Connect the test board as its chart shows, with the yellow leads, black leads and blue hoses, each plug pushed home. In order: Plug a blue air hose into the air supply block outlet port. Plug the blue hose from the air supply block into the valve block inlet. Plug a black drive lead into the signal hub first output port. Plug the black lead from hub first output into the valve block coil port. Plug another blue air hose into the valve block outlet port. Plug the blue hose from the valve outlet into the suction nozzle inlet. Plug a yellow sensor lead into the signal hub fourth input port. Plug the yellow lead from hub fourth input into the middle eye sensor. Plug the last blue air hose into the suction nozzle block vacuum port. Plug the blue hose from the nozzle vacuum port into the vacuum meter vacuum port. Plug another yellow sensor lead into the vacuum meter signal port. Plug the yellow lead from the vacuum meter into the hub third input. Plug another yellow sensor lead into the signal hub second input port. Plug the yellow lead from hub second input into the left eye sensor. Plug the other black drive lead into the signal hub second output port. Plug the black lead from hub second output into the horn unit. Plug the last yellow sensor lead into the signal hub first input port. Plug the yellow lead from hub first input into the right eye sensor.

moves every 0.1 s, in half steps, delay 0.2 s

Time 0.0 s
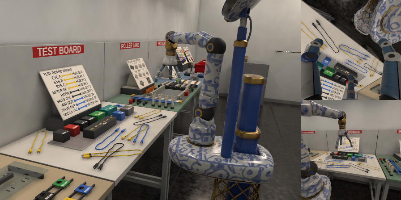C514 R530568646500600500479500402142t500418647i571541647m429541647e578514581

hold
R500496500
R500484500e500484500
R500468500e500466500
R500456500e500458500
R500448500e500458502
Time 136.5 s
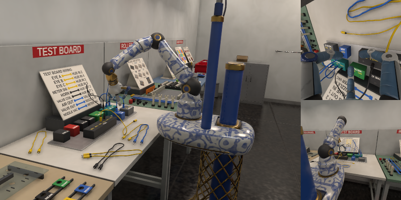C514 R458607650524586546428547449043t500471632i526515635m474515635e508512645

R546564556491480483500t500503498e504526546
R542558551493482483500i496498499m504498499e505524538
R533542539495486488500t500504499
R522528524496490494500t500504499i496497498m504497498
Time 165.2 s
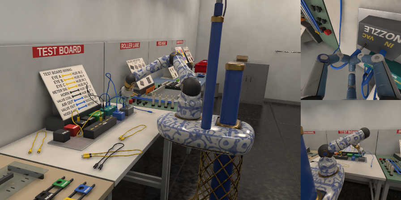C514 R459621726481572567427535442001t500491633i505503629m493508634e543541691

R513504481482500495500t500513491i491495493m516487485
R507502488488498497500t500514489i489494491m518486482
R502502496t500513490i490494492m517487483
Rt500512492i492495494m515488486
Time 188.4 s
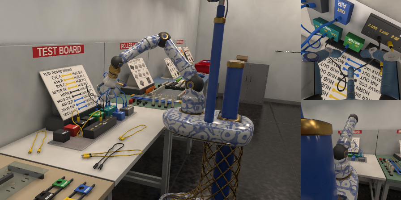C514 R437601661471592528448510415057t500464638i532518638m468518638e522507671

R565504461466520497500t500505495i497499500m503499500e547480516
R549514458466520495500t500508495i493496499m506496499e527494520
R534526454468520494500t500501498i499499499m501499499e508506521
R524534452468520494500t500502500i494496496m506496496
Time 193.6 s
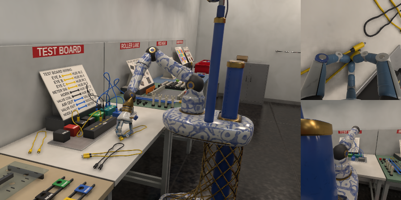C514 R463647605487585449405474482007t500489631i511506629m492507632e504533680

R500454500t500508496i495497498m510492492
R500456500t500508495i495497498m511491491
R500472498t500509494i496498498m512490490
Rt500509494i496498498
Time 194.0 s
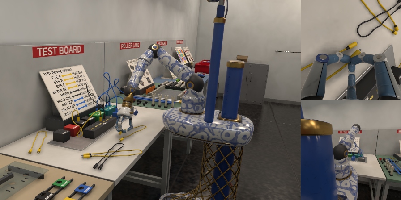C514 R463638604486585449405474482003t500491632i507504627m492507633e508527681

hold
hold
hold
hold
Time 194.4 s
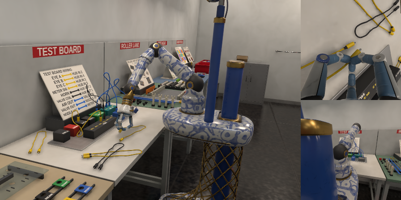C514 R463637604486585449405474482002t500491632i507504627m493508633e509526681

R498500500
hold
hold
R499458510510486501500e519480508
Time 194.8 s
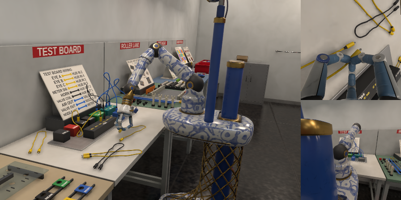C514 R463637604486585449405474482002t500491632i507504627m493508633e508527681

R498414520518474501500
R498398526520470502500t500511493i494497496m514488487
R498398524520468500500t500512492i492496495m516487486
R494400526520468498500t500513491i491495494m517486484
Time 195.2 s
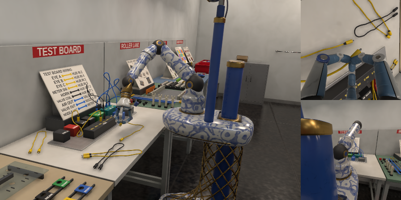C514 R463622608493590457410475464002t500491632i507504627m493508633e515519682

R490406527518468497500t500513490m517486483
R488422531520470500500t500514490i490495493m517486483
R483442537522474502500
R479468544526480506500
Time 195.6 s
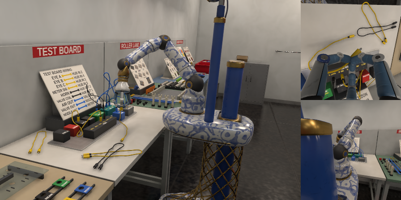C514 R461602615501595470421483441001t500492632i506503628m494508634e521513679

R472490552529484510500
R468506558531486514500e497492482
R467516562533488515500
R469520564533488515500i490494492m518485482
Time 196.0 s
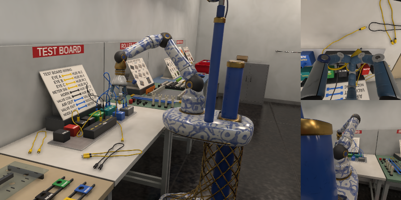C514 R455599627497599490430491429001t500492633i506504628m494508634e521510675

R467520562533488515500
R467520562535490515500
R465520560535490515500t500514489
R467522560535488515500i489494492
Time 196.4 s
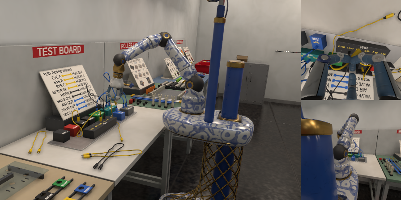C514 R448604642487598514437503422001t500492633i507503628m494508634e519509671

R469524562535490513500
R467522562535490513500e479512484
R466520558535490513500e475516486
R456516553533492511500
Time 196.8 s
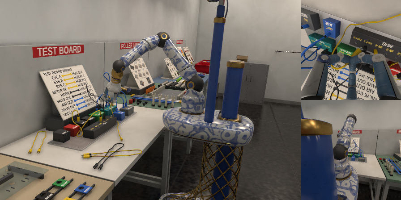C514 R440609656476590536443517420001t500492633i506503628m495508634e515511667

R444512546531492510500
R431506537527494510500
R422502526521496512500
R424512518515496509500
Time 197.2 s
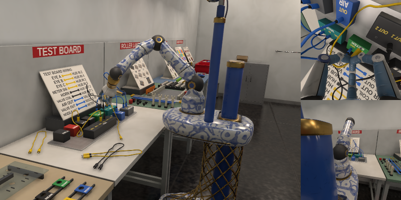C514 R428611667468578554446531422001t500492633i506503628m495508634e507517663

R433524511512496507500
R451534508508498507500e464548493
R469538506e474540500
R484532505504498504500e482528499
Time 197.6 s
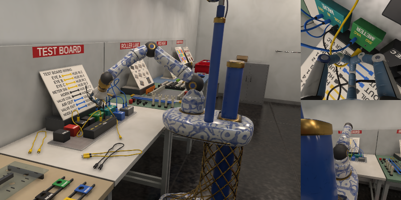C514 R414616670464572559445536424001t500492633i506503628m495508634e498527661

R492522501t500513491i491495494m516486484
R496510500t500512492i492496495m514487486
Rt500511492i494497496m513487487
Ri493496496
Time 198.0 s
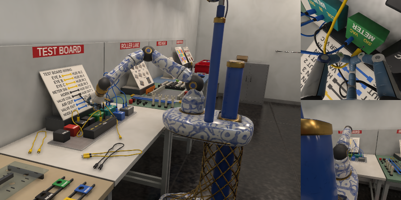C514 R411621671462570560445536424001t500492633i506503628m495508634e496532660

hold
R500502500
R498508500i493496495
R496514500
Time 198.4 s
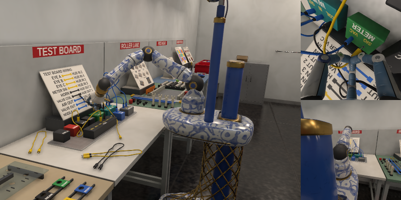C514 R411621671462570560445536424001t500492633i506503629m495508635e496532660

R494512502
R492508503
R492506503
R492506503
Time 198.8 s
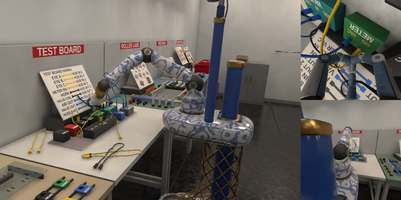C514 R410624671462570560445536424001t500492633i506503629m495508634e494534660

R494506504
R498506502498500500500
R504502496492500495500
R513500493487500491500
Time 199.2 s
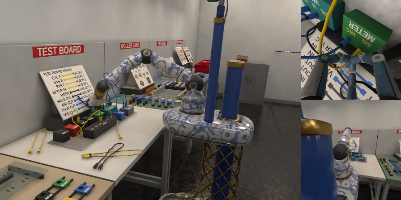C514 R408625672462570560445536424001t500492633i506503629m494508634e493535660

R519500491483500489500t500512491i491495494m515486485
R519500489483500489500t500514489i490494492m517485482
R513502493488500493500t500515488i489493490m519484480
R504502496
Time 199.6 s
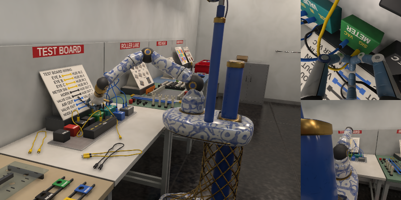C514 R411625670468579552448530420001t500492633i506504629m493508635e496534664

Rm520484479
hold
R502504500498500498500
R502508500492500493500
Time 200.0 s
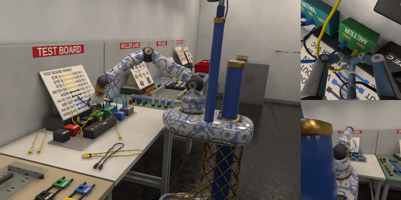C514 R412625669468580550448529420001t500492633i506504629m493508635e496533664

R502512500487500489500
R502518500487500491500
R502522500490500493500
R502526500
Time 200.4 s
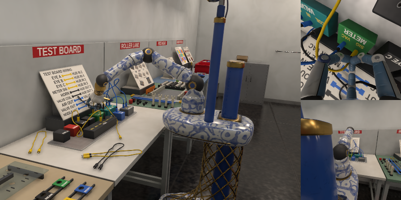C514 R412626669472585544449526418001t500492633i506504629m493508635e496535667

R502526500
R504526500
hold
hold
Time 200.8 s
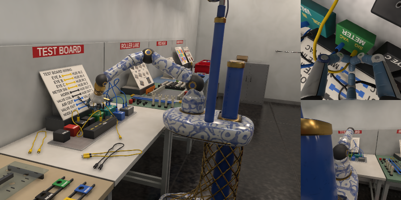C514 R412627669472586543449525417001t500492633i505503628m492508635e496536667

R504516500
R504508500i490494492m521485481
R504506500t500511492i493496495m516488485
R504504500t500503497i499499500m506493493
Rt500492499i508505503m494500497
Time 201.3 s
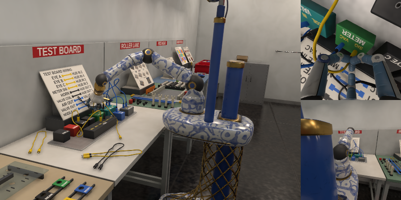C514 R412627669473586543449525417001t500492633i506503629m492508635e496535667

Rt500488500i511506503m491502497
Rt500488500i510506503m490503497
Rt500494501m492503499
Rt500499500m497501500
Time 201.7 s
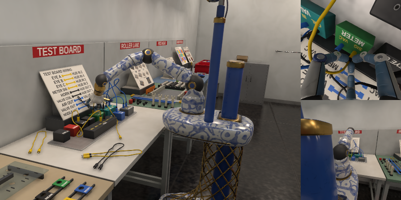C514 R412627669473586543450525417019t500481633i514508632m485509632e496535667

Rt500499500i503502500m498501501
R500492498t500496500i505503500m497502501
R502482496
R505464490e510484503
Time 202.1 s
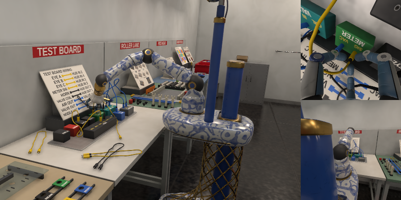C514 R412627669474587543450525417025t500479633i517510632m482510632e496535667

R507446488
R507426492t500498500i502501500m498501500
R504408494m498502500
R506404494t500498500i502501500m497502500
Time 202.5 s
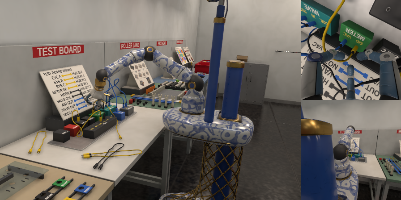C514 R413615667473586543450525417033t500476633i521512632m479512633e499529667

R511410493496502498500t500498500i502501500
R525430484490504497500t500497500i503501500m498501500e528468506
R542452471486504495500i502501500e533468513
R561470461481504492500t500496500i503502500m497502500e539464515
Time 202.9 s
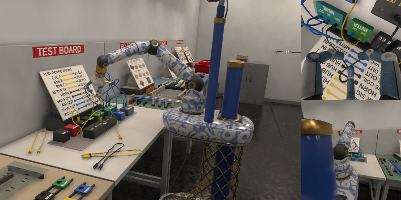C514 R417596664474588540449522417039t500473633i523514632m476514633e506520666

R574484451475506492500t500498500i502501500m498501500e545464517
R578492448473508490500t500496501i504502501m496502501e545468517
R576496448473506488500e541474517
R564512451471506488500e528486522
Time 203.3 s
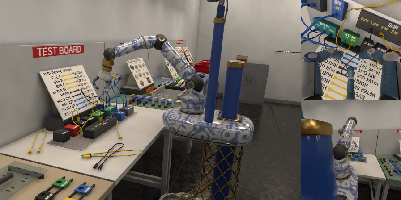C514 R432591654480595525446511416045t500469633i526515633m474515633e516512670

R550528454469508488500t500500499i500500499m500500499e512504527
R538544455467508485500t500501499i499500499
R530554454467508485500t500502499i498499499m502499499
R525560456467508485500t500503499i496498499m504498499
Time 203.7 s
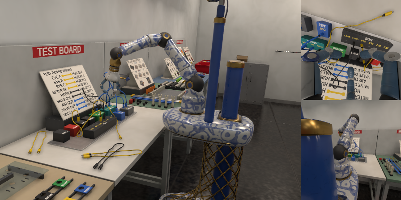C514 R444597642489599504442497418048t500468633i528516633m472516633e520511675

R525562456467508485500t500501500i498499500m502499500
R527562458467508485500t500501500i497499499m503499499
R527562458469508486500t500504498i493496497m507496497
R525562458469508484500t500503500i499499500m501499500
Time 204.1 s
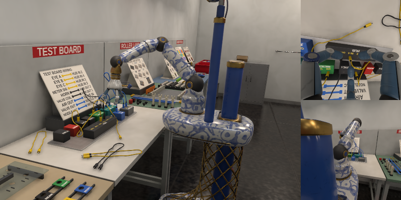C514 R450610632499598481436485424043t500470632i525515632m475514632e515519682

R523560458469508484500t500503499i495497499m505497499e475568540
R523558460471508484500t500501501i501501502m499501502
R523554462473506486500t500502500i497499500m503499500
R518540471479504490500t500501501i501501501m498501501
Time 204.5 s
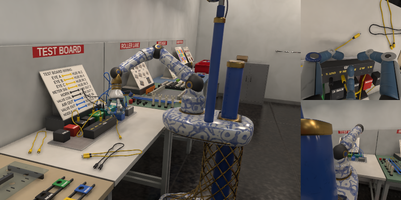C514 R456623621509591459429477433034t500473632i521512631m479512631e510533689

R513524483486504493500i501500501
R507512492
R502504498498500500500m499500501
hold
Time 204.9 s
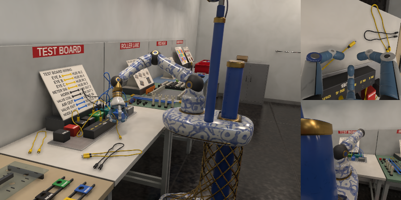C514 R459629616513585449426474437035t500474632i522513632m478513632e508541692

hold
R505524484t500503500i498499500m502499500
R510548469t500505500i496498500m505498500
R511554467t500505500
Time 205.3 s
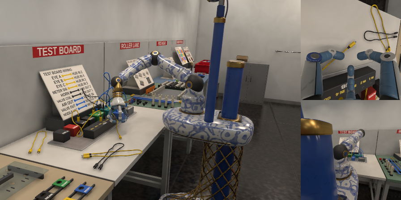C514 R459630616513585449427474438035t500474633i522512632m477513633e508541693

R510552471500502500500t500500499i499499499m502499499
R508542477t500504498i493496496m507496496
R503532484t500499500i498499499m502499499
R503528488t500504498i493496496m507496496
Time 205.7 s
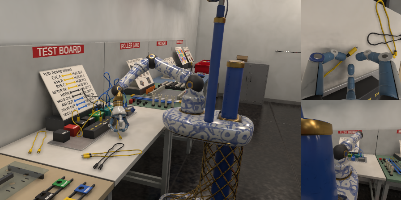C514 R461643608513585449426474438026t500479632i518510631m482511632e502547689

R503524490t500499501i502501502m498501502
R502518494m497501502
R502512496
Rt500498502
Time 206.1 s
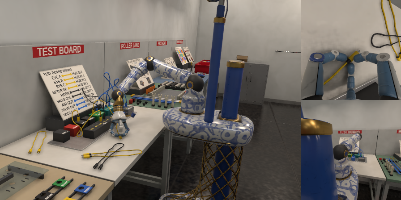C514 R462648606513585449426474438020t500481631i515509631m485509631e500549687

Rt500501502i498499501m500499501
Rt500504502i496498500m502498501
Ri496498500
Rt500504501i501500500m503497501
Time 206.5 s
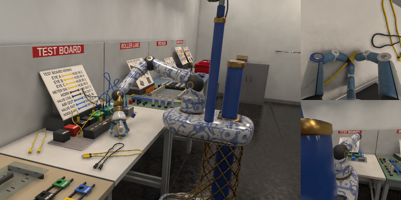C514 R462648606513585450426475438020t500482632i516510633m485510632e500549686

R500510498t500504500i501500500m503497500
Rt500504500m504497500
R500510498t500504500m504497500
Rt500499501m500499500
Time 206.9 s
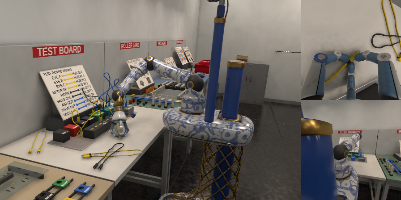C514 R462648606513585449426474438014t500488632i517509632m489508632e500549686

R500508498t500502499i495497498m503496497
R500502498t500501498
R500492498e503506508
R500474498t500502498i497499499e507496509
